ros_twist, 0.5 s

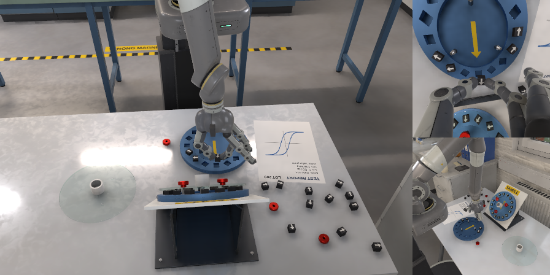R 435 11 808, 10 7 -99, 29 95 10, 13, tips 0 -19 175, 30 99 175, 0 17 178, -30 109 170. Base. Camera 1176 -184 1600, -71 15 -69, 20 98 1

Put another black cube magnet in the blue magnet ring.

twist: {linear: {x: 0.002, y: -0.002, z: -0.031}, angular: {x: 0.00, y: 0.06, z: 0.22}}
gripper: {position: 0.000}
thumb: {thumb_x: 0.000, thumb_y: 0.000, thumb_z: 0.000}
index: {index_x: 0.000, index_y: 0.000, index_z: 0.000}
middle: {middle_x: 0.000, middle_y: 0.000, middle_z: 0.000}
ring: {ring_x: 0.000, ring_y: 0.000, ring_z: 0.000}
cmd_vel: {linear: {x: 0.000, y: 0.000}, angular: {z: 0.000}}
